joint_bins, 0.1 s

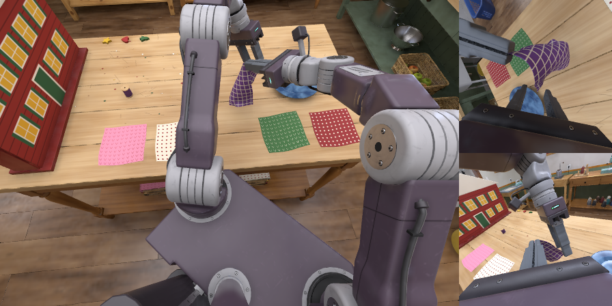R joints -39 40 82 85 38 72, 427 324 242, 9 88 -47, 99 -11 0, 2. L joints 34 50 55 26 84 -36, 507 351 165, 14 -43 -89, -2 90 -44, 43. Torso joints 607. Camera -10 42 698, 34 28 -90, 64 -77 0

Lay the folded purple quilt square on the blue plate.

128 128 128 128 128 128 1 127 129 130 128 124 127 69 128
